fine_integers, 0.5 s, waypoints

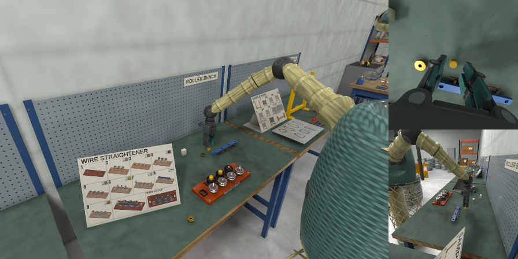R 765 -542 59, 0 -1 -100, -35 -94 1, 40. Base. Camera 290 603 808, 41 -79 -46, -88 -47 2
76531,-54204,5905,30847,-5571,-57,3966,0,0,0

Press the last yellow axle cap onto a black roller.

76491,-54143,3201,30847,-5481,20,3965,6,5,1
